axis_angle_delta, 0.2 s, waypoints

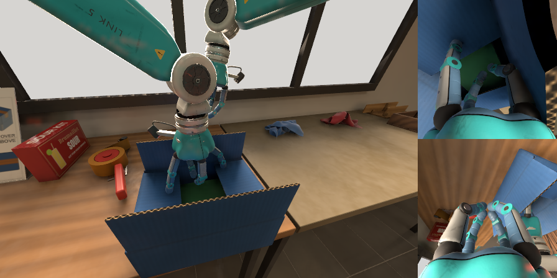R 524 -122 214, -5 20 -98, -85 50 15, 7, tips 0 -10 123, 10 0 123, 0 10 123, -10 0 123. L 401 -60 106, 0 0 -100, 97 24 0, 6, tips 0 10 123, 62 0 128, 0 -10 123, -78 0 120. Base. Head -16 30. Camera 163 -25 346, 83 -24 -50, -27 -96 0

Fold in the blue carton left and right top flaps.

right position: -2.5 -1.4 0.0; rotation: 0.44 0.03 -0.90 5.5; gripper: 3.4; thumb: 0.0 -1.4 0.0; index: 1.4 0.0 0.0; middle: 0.0 1.3 0.0; ring: -1.4 0.0 0.0
left position: 0.3 0.1 0.0; rotation: -0.08 0.41 -0.91 0.3; gripper: 0.8; thumb: 0.0 0.1 0.0; index: -0.1 0.0 0.0; middle: 0.0 0.0 0.0; ring: -0.2 0.0 -0.1
base: 0.0 0.0 0.0
